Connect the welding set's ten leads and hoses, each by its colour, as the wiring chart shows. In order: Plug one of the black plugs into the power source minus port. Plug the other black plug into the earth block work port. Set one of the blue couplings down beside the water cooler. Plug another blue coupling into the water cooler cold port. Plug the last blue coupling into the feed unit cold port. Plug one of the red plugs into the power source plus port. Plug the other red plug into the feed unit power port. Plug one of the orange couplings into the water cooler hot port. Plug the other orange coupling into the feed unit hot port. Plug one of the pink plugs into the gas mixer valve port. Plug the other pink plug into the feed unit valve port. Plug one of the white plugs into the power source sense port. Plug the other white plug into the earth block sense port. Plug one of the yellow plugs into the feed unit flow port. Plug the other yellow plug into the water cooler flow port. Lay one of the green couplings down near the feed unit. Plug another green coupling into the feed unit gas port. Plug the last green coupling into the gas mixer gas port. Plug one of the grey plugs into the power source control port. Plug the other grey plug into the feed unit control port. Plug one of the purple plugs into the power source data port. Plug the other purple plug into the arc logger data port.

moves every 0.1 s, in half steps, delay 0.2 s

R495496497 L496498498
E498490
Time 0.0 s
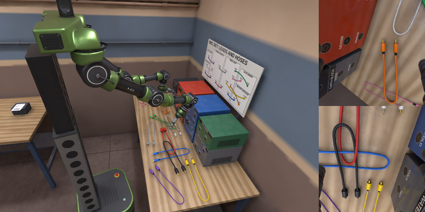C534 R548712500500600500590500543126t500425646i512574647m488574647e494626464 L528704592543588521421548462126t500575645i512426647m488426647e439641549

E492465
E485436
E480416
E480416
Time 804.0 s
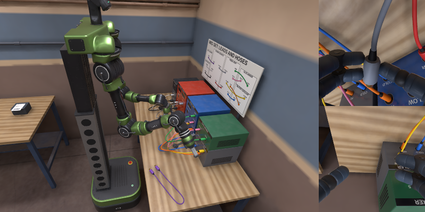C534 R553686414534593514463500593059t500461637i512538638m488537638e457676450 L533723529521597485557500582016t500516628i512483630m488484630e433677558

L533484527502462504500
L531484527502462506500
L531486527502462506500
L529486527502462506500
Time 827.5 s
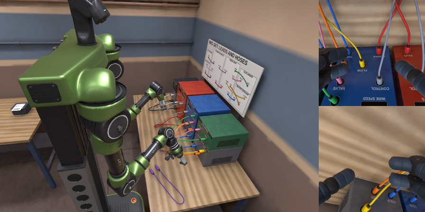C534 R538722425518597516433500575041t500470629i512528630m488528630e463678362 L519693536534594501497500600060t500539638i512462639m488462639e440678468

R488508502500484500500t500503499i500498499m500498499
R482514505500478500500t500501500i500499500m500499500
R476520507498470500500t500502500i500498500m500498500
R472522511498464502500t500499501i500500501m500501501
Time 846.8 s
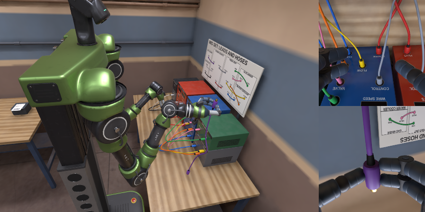C534 R572608420585503552448500585014t500484628i512516630m488516630e476676372 L518693536534594501497500600060t500539638i512462639m488462639e440678468

hold
hold
hold
hold
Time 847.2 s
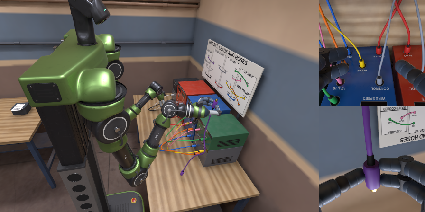C534 R572608420585503552448500585014t500484628i512516630m488516630e476676372 L518693536534594501497500600060t500539638i512462639m488462639e440678468

hold
hold
hold
hold
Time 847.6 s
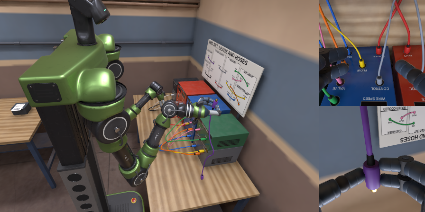C534 R572608420585503552448500585014t500484628i512516630m488516630e476676372 L519693536534594501497500600060t500539638i512462639m488462639e440678468

hold
hold
hold
hold
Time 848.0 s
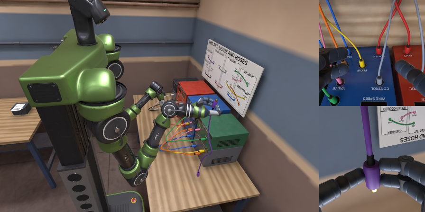C534 R572608420585503552448500585014t500484628i512516630m488516630e476676372 L518693536534594501497500600060t500539638i512462639m488462639e440678468

hold
hold
R498492500
R496480502
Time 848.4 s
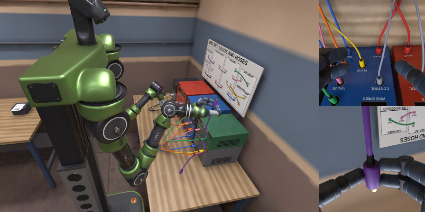C534 R572608420585503552448500585014t500484628i512516630m488516630e476676372 L518693536534594501497500600060t500539638i512462639m488462639e440678468

R494462508500498500500
R492444512
R491424514
R491412516498498500500
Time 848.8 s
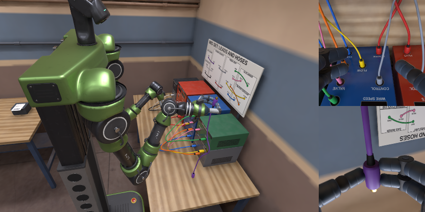C534 R572604421585503553447500585014t500484628i512516630m488516630e480674375 L518693536534594501496500600060t500539638i512462639m488462639e440678468

R489404518498496500500
R489402518
R487400519500496500500
R485402523500496500500
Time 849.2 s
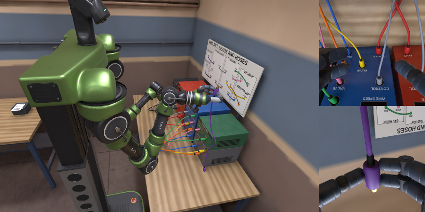C534 R570589425584503554446501584014t500484628i512516630m488516630e491668387 L519693536534594501496500600060t500539638i512462639m488462639e440678468

R479406531500492500500
R474414539500490500500
R466424551500486500500
R460436560500484500500
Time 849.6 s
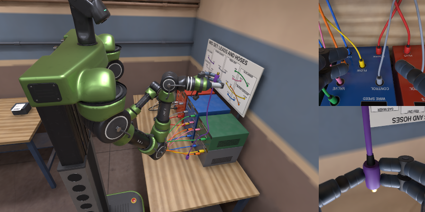C534 R568575430582503557443501582014t500484628i512516630m488516630e500657400 L519693536534594501496500600060t500539638i512462639m488462639e440678468

R453450566500482500500
R449460570500480500500
R447468574500478500500
R447472576502478500500
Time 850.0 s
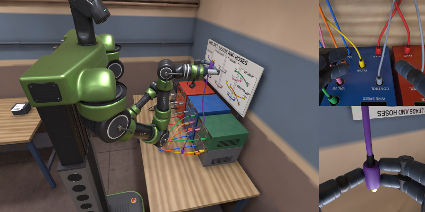C534 R561566440577504564436501577014t500484628i512516630m488516630e501649411 L518693536534594501496500600060t500539638i512462639m488462639e440678468

R449474576502478500500
R449476578500478500500
R449482580500478500500
R449488582500478500500
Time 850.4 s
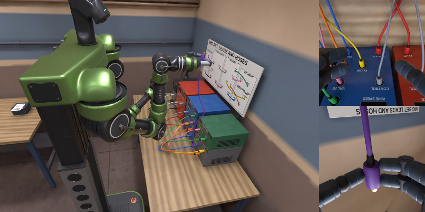C534 R553562454568504573427500569014t500484628i512516630m488516630e497645418 L518693536534594501496500600060t500539638i512462639m488462639e440678468

R451496582500480500500
R453502584500480500500
R453510584500482500500
R455514584502484500500
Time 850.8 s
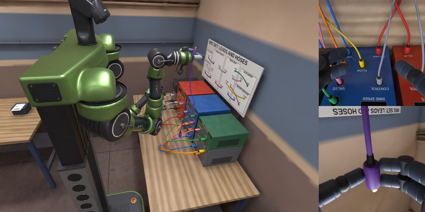C534 R545561468560504580420500560014t500484628i512516630m488516630e492644422 L518693536534594501496500600060t500539638i512462639m488462639e440678468

R455520584500484500500
R457520582500484500500
R461518576500486500500
R465516567500488500500
